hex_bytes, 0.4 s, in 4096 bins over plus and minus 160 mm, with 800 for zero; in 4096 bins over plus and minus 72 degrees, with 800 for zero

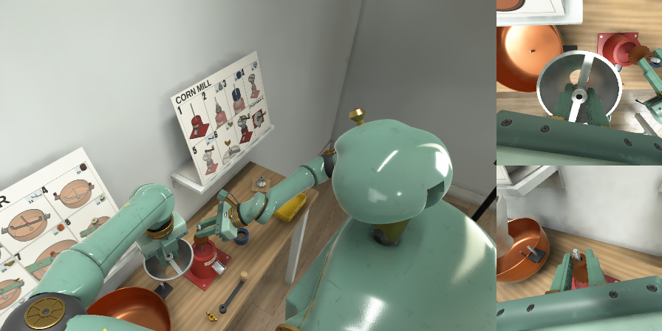R -142 751 554, -86 50 1, 1 0 100, 21. L -199 672 412, -1 100 0, 75 0 66, 22. Base. Camera 954, 0 66 75, 100 0 0

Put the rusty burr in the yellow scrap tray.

92280C74E800800800FE9800800800800800800FFE800800800
